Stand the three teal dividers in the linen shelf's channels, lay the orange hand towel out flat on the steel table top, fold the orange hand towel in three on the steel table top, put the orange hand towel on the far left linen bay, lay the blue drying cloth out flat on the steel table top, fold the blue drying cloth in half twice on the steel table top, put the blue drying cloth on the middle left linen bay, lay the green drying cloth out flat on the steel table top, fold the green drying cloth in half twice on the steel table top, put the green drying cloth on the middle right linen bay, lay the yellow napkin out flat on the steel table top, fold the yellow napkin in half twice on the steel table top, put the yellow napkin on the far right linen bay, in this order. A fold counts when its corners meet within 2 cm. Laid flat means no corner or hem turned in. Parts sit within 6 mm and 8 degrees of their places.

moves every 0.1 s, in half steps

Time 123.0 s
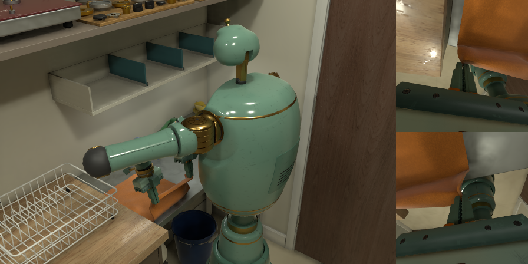C529 R488740594513597480562508578003e529705657 L456740552523597492561492579002e425655493

R482494517491498488500 L477494516489502490500
R478494520490498484500 L474496519487500489500
R477496522490498484500 L472496520486500487500
R475498523490498486500 L471500518488502486500
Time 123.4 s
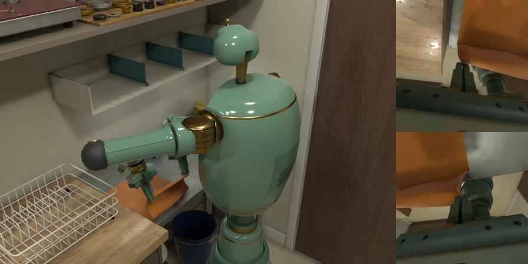C529 R484739598523593473561508579003e526702657 L452739555532593484561493579002e423654501

R476504521488498486500 L473504517488502486500
R478510520488498486500 L474508519488502486500
R478516520490498486500 L474514521488500486500
R478520520490498486500 L474518519489500488500
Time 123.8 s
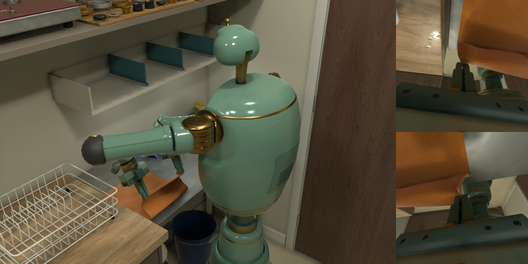C529 R479740602533588465561508579003e523701656 L446740560542587476561492579002e420655510

R476520521490498486500e484498477 L475522515489502488500
R478522520493498489500 L475522515491502490500
R480524520496498493500 L475522517492500494500
R480526520 L477524516
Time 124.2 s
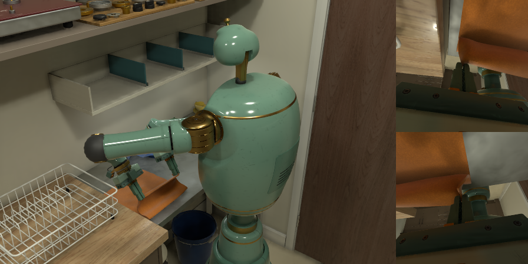C529 R473745606541582460561507579003e519700651 L441745563549582470561492579002e420659520

R480526520500500498500 L477526514
R482526517500500500500 L479526514e503512526
R485526514 L483526513
R490522511 L488522509
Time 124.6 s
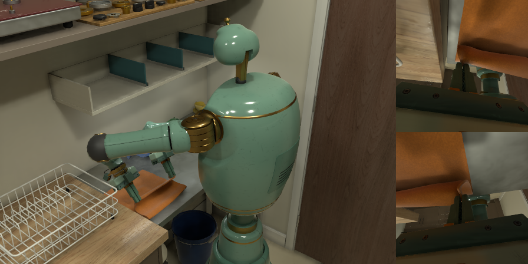C529 R469750609541582460562508578003e517699646 L437750567549582470561492579002e420663526

R494516508 L491516504
R497510505 L492508502
hold
hold
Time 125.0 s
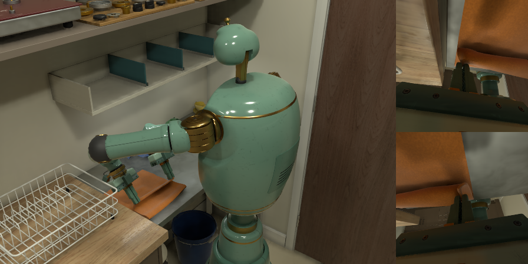C529 R468753610541582460562508578003e516699645 L436752567549582470561492579002e420664527

R502500501
R502500501500498500515 L500500498500500500514
R500500502500498500512 L498500500500502500513
R499498502500500500522 L497500503500500500519
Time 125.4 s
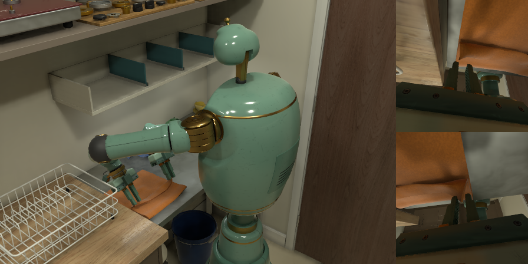C529 R468753610541582460561508579017e516699645 L436752567549582470562492578016e420664527

R497498503 L497500505
R497498503500500500515 L497500503500500500516
R497498503 L499498502
R497498505 L499498502
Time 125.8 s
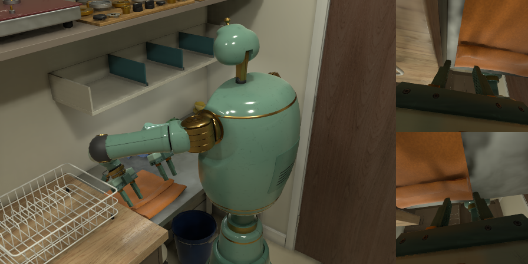C529 R467753611541582460561508579045e515699645 L435752568549582470561492579045e420665528

hold
L500500500
hold
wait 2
R497492503503500503500 L495492503503500505500
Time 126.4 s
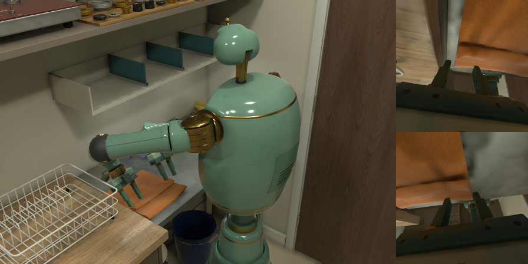C529 R467752611541582460561508579045e515698645 L434752568549582470561492579045e420665528

R490484509508500508500 L488484509507500511500
R483474515512502515500 L480474518512498515500
R476468519516502521500 L475468523516498521500
R469468524518502522500 L472468526519498524500
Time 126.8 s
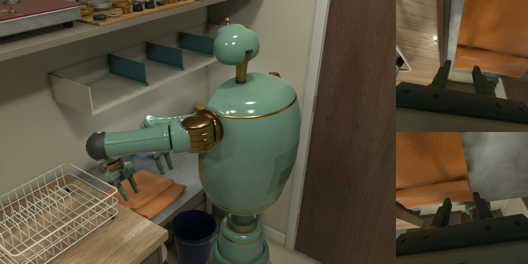C529 R462747615530590469561507579045e516697649 L430747572537590479562493578045e420660524

R464470530521502526500 L466470527521498526500
R463474532521504526500 L464474528521498526500e498474478
R460476531521504526500 L464476530521498526500
R460478531522502528500 L463478532521498526500
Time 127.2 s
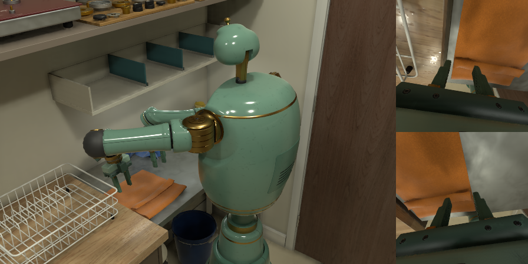C529 R455742621513597481562507579045e516695652 L423742578522597492562493578045e419655519

R460480531522502528500 L461482535521496526500
R458482531521502526500e501504504 L460482537522496528500
R457484532521502526500e500504500 L458482536522498528500
R458486531519502524500 L461484535521498524500
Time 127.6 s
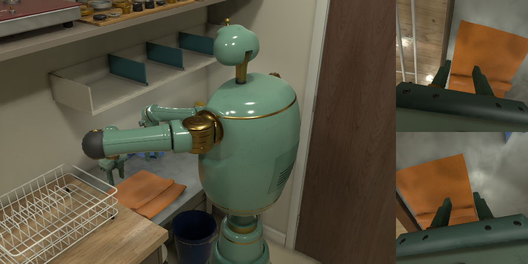C529 R444737628491600498561507579045e516695653 L412738586499600509562493579045e419654516

R462488528516502523500 L465486532518498520500
R472494522513502517500 L475494523513498517500
R479496516512500514500 L482496517510498514500
R490498509 L490498509506500507500
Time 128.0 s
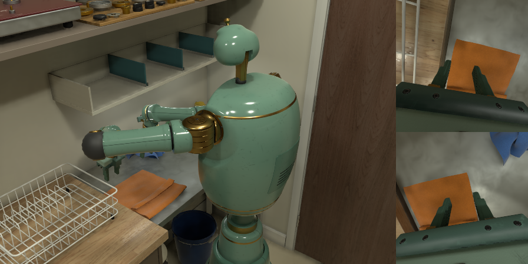C529 R438736633479598507561507579045e516695653 L407736591488598518561493579045e420654515

hold
hold
hold
hold
R513500486 L517500494
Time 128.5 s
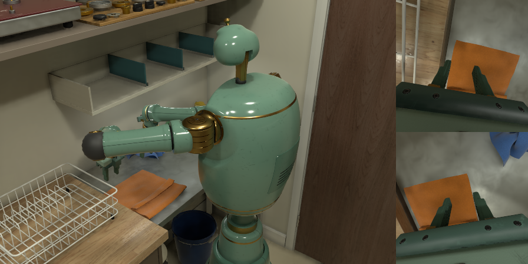C529 R438736633479598507561507579045e516695654 L407736591488598518562493578045e420654515

R528502472 L535502485e501492489
R541506460500500498500 L551504474498500499500
R550508452499500496500 L564508469
R554514445499500494500 L572514467496500499500
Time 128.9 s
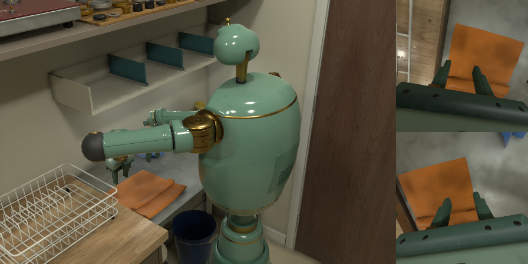C529 R448738624481598507561507579045e520699653 L419738586489598517561493579045e420653511

R555516442 L575518464496500499500
R552520443499500496500e517528485 L570520466495500497500
R550524446499500494500e516528481 L566524467
R543526452499500494500e512524482 L557526471495500497500
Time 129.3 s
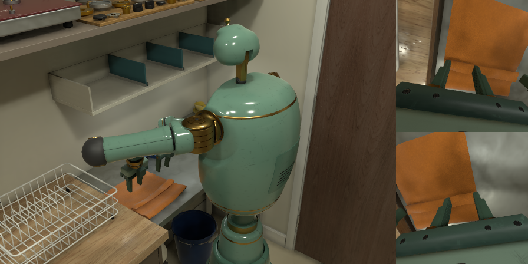C529 R459742612483598506561505579045e524704651 L434743579490598514561495579045e421656509

R539526459499500494500e513520484 L549526473
R535528466 L544530476497500497500
R529532470499500496500 L538534478498500499500
R527540475 L532542481
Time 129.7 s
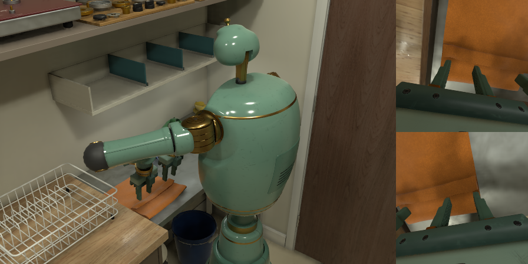C529 R466749605486599506561504579045e527709648 L443750574491599512561496579045e421661509

R523546478 L527548485
R515542486 L517544487
R509536494 L510536491
R504526499 L505526495
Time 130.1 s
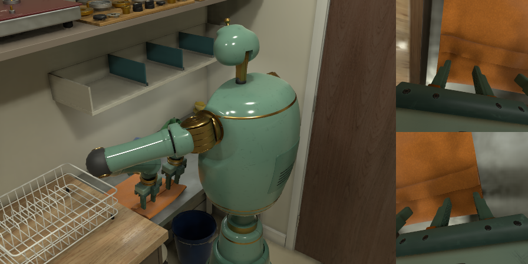C529 R469757602487599506561504579045e531712646 L446758572491599512561496579045e422667510

R502520500 L501518498
R502512500 L500510500
R502508500 L500506500
R500504500
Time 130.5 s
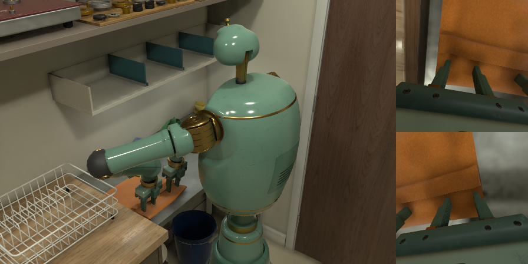C529 R469761602487599506561504579045e532713645 L446761571491599512561496579045e422669510

hold
hold
R493498504 L493500506
R488498509 L488500509
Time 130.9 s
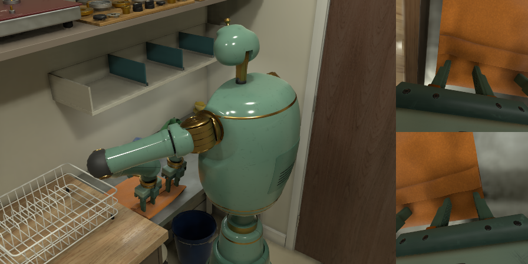C529 R468761603487599506561504579045e531713645 L445761572491599512561496579045e422669511

R486498512 L486500512
R488498509 L488498511
R491492506 L492492508
R493486506 L493486506
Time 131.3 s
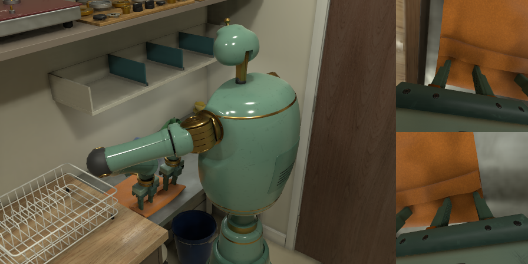C529 R465760605487599506561504579045e530711646 L443760574491599512561496579045e422668512

R493484506 L493484506
R493484506 L491486506
R491486506 L491488506
R489488507 L489490507
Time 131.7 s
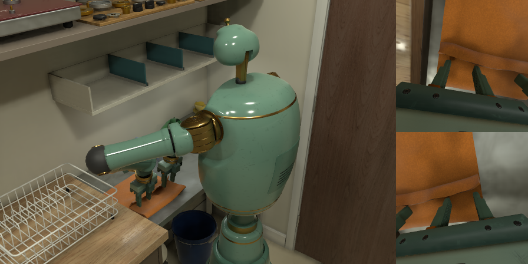C529 R464757606487599506561504579045e528710647 L441758575491599512561496579045e421666512

R490490509 L490490509
R490492511 L490492509
R488496511 L488494511
R486498510 L486498512
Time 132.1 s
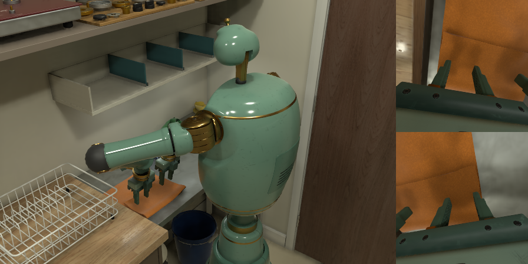C529 R461755608487599506561504579045e527709647 L438756578491599512561496579045e421665513

R486498510 L486498510
R486498512 L486498510
R486500512 L486500512e497492513
R486500510 L486500512
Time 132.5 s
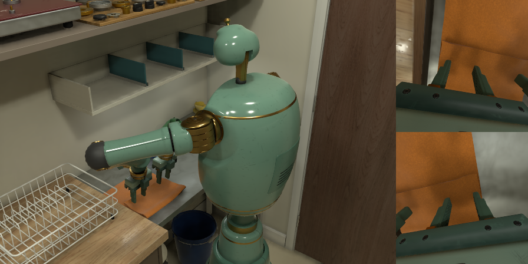C529 R458755610487599506561504579045e525707647 L435756580491599512561496579045e421664515

R488502509 L488500511
R488502509 L488502509
R488502509 L488502509
R490504509 L488504509
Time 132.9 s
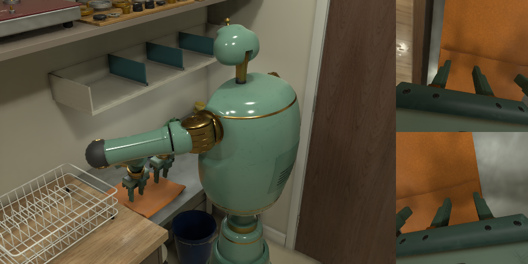C529 R455756612487599506561504579045e524706647 L432757582491599512561496579045e420663517

R490506509 L488506511
R490506511 L490506509
R493502506 L493502506
hold
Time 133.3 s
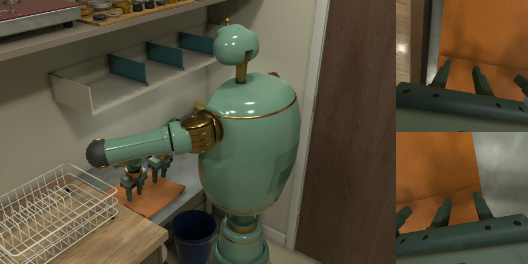C529 R453757614487599506561504579045e523706647 L430758584491599512561496579045e420664518

hold
hold
R507508496 L507504494
R511516493 L512510491
R512516491 L512512491
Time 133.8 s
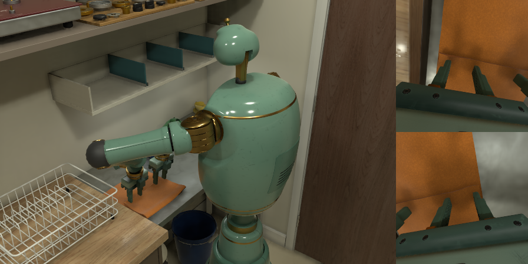C529 R454759613487599506561504579045e524706647 L431759583491599512561496579045e420665518

R510514491 L509510494
R507512494 L505510495
R503508497 L503508497
R502506500 L504506499
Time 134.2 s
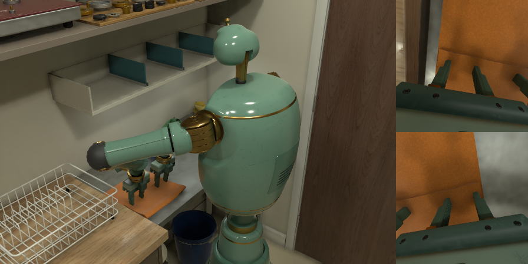C529 R455761612487599506561504579045e525708646 L432761582491599512561496579045e421666518

R502506500 L504506499
L502504500
hold
hold
R503502497 L505502497
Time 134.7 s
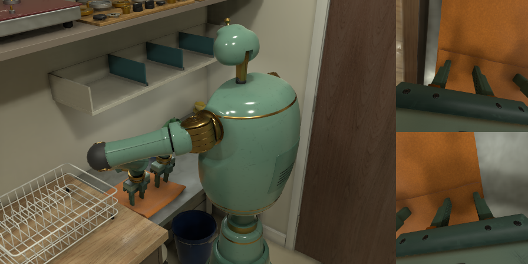C529 R456762612487599506561504579045e525708646 L433762582491599512561496579045e421666518

R509502494 L509502494
R510502491 L510502491
R510502491 L510502491
R512502491 L510502491
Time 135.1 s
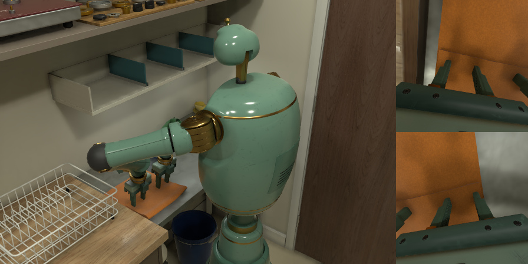C529 R457762611487599506561504579045e526708646 L434762581491599512561496579045e421667517

R510502491 L510500491
R507502494
L503502497
hold
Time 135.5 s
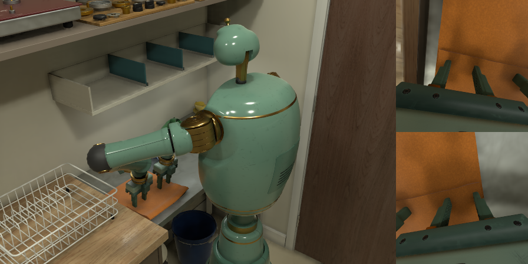C529 R458762610487599506561504579045e527709646 L435762580491599512561496579045e421667516

R502502500
hold
R507502496 L507500494
R510502491 L510500491
R512502489 L512502491
